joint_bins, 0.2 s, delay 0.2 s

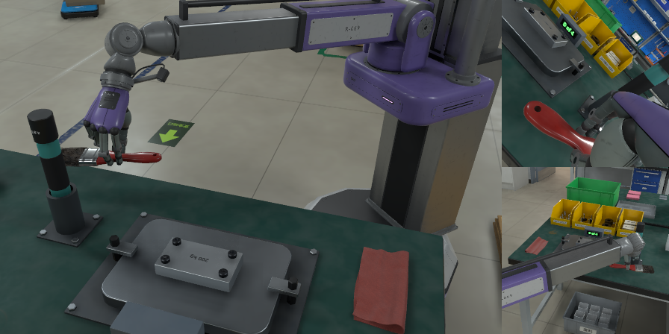R joints -1 94 276 29 -69 -58, 871 103 881, 6 -4 -100, 60 80 0, 21, tips 15 29 122, 23 61 122, 7 70 122, -8 29 64, -17 31 56. Torso joints 526. Camera 1022 979 1425, -39 -73 -56, -89 46 1

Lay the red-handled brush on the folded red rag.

119 131 113 128 124 128 18 128 128 128 128 128 128 128 128 128 128 128 128 128 128 128 128
